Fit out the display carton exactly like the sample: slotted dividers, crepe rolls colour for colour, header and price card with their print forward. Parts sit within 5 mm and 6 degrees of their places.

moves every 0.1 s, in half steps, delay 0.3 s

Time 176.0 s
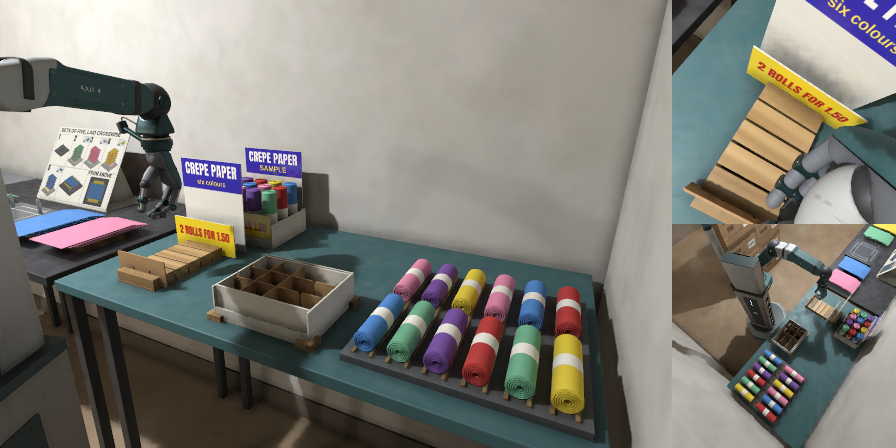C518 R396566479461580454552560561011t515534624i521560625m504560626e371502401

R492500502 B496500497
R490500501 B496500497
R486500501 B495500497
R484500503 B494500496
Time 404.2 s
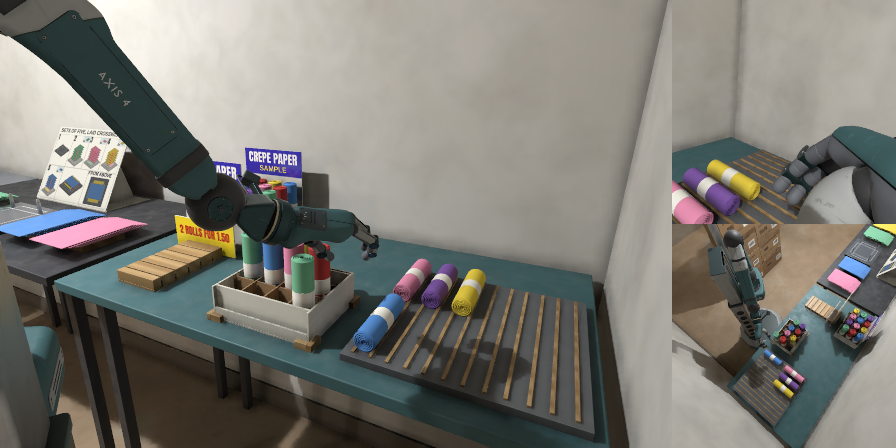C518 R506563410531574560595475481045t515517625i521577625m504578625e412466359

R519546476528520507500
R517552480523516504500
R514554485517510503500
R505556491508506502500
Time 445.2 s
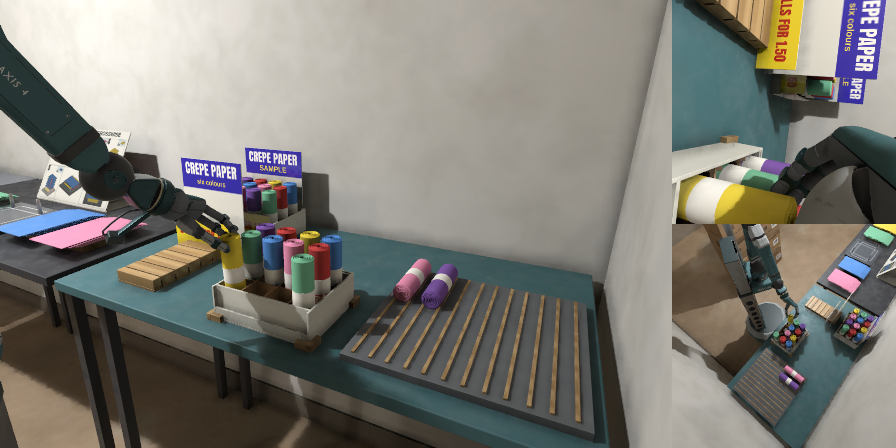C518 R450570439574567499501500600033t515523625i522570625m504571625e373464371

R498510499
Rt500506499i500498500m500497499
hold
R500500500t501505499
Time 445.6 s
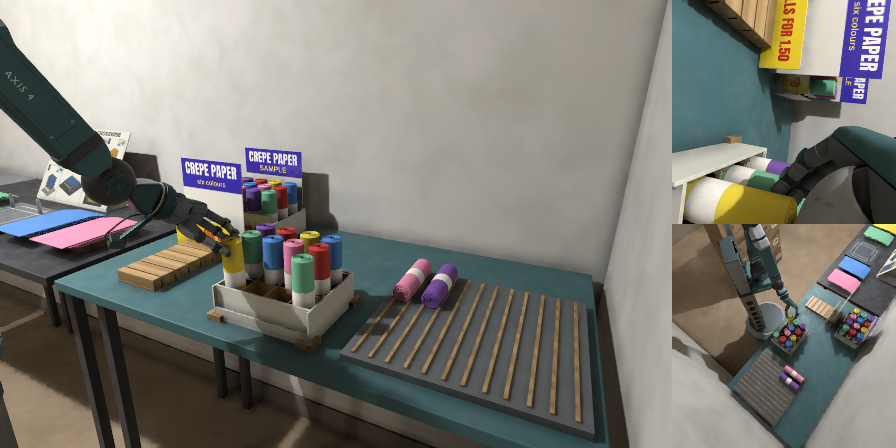C518 R450572439574567499501500600034t515522625i521571625m504571625e374464372

hold
hold
hold
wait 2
Rt500504500i500499500m500498500
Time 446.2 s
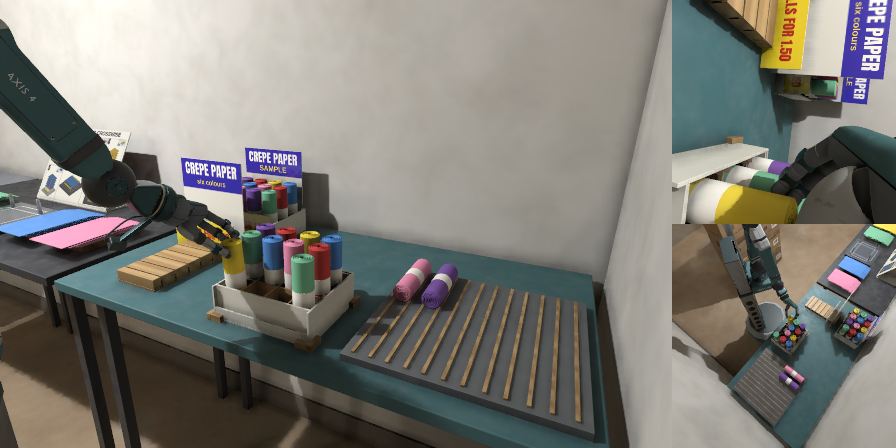C518 R450572439574567499501500600035t515521624i521571626m504571625e375464373

Rt500501500m500499500
Rt500498500i500502500m500502500
Rt500496500i500504500m500504500
Rt500496500i500504500m500504500
Ri500504500
Rt501499500i500502500
hold
R500498500
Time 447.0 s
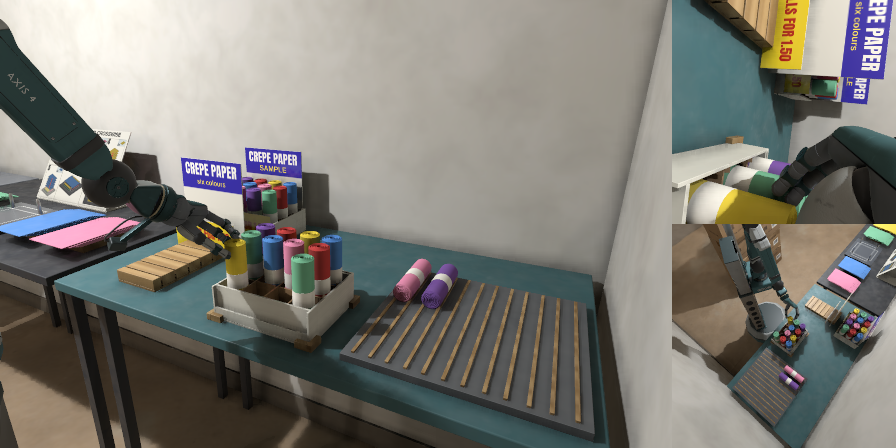C518 R450572439574567499501500600042t514518625i521574626m504575626e375464373

R500490500
R500480500
R500470500
R500466500
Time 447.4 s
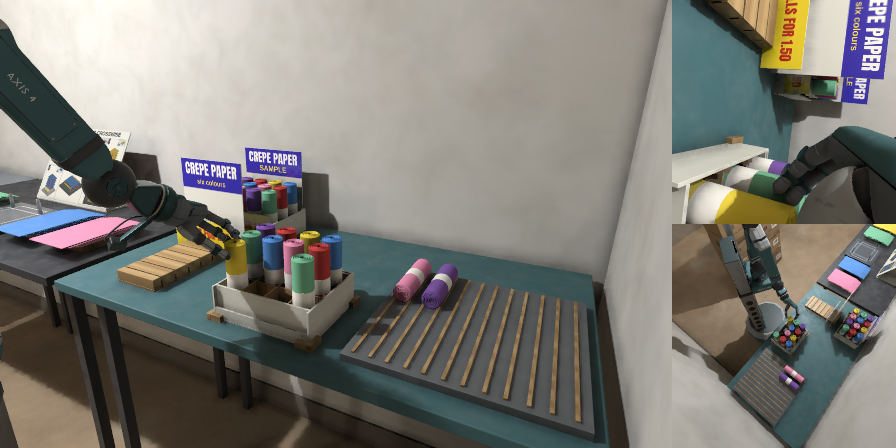C518 R450572439574567499501500600044t515517625i521576626m504576626e375464373

R502462501
R500468500
R500480500
hold
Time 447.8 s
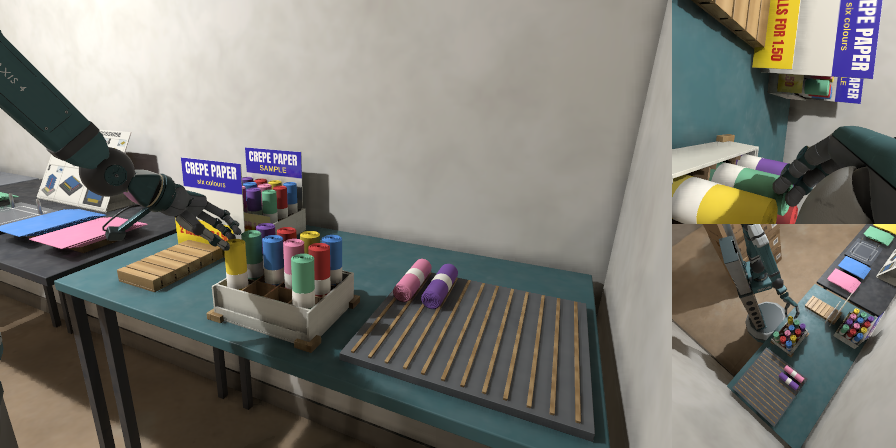C518 R450567439574567499501500600044t515517625i521576626m504576626e371463369

hold
hold
hold
hold
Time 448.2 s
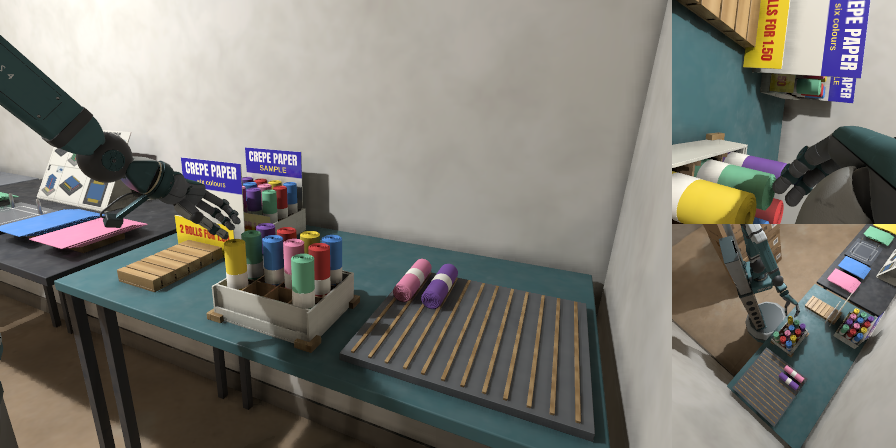C518 R450562439574567499501500600044t515517625i521576626m504576626e368463366

hold
R499502502
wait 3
B502500500
B512500500
B527500500
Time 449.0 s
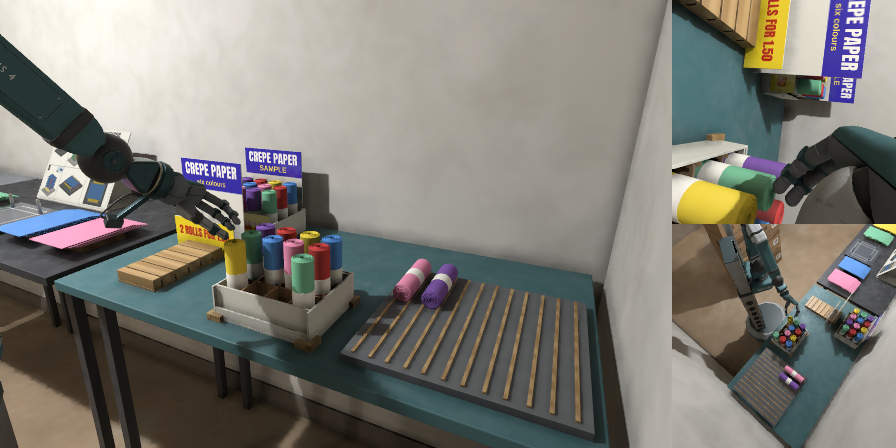C518 R450563440574567499501500600044t515517625i521576626m504576626e368463366

B542500500
R499500504 B551500500
B552500501
B545500501
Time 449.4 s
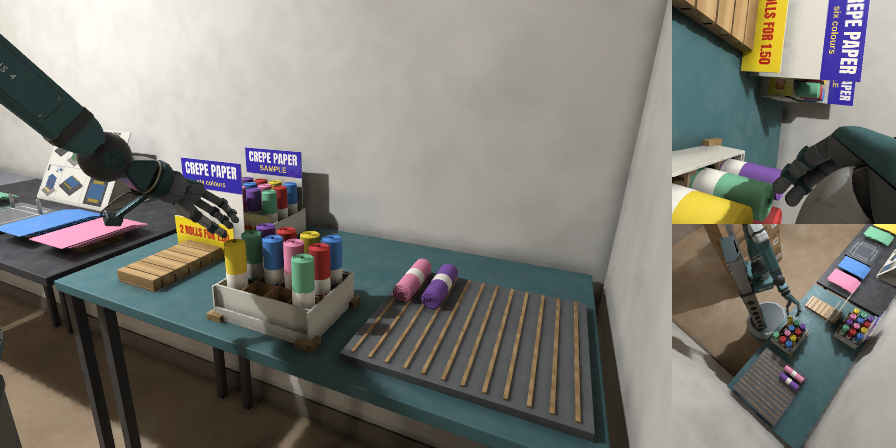C518 R448562444574568499501500600044t515517625i521576626m504576626e366463371

B532500500
B516500500
hold
hold
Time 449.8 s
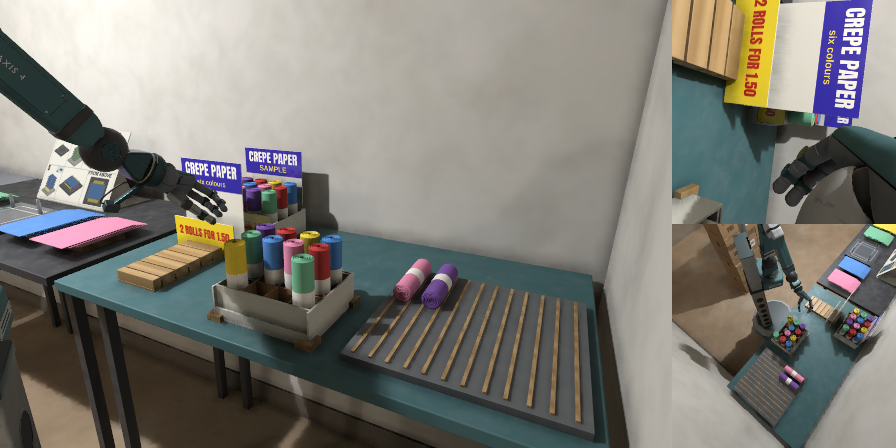C518 R437562463574567499501501600044t515517625i521576626m504576626e356463389

hold
hold
R511498498502506504500
R525496495506512506500
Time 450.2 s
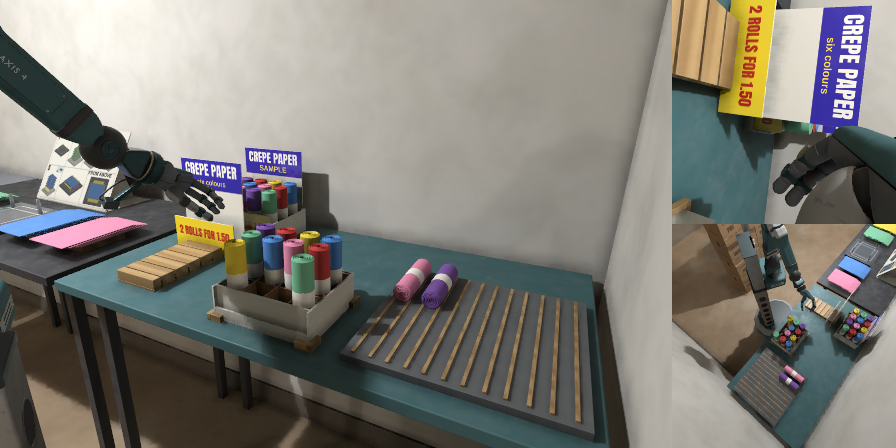C518 R436562465574567499501500600044t515517625i521576626m504576626e354463392

R538494494509518511500
R547492490512524515500
R553490489515526517500
R554488490518528517500
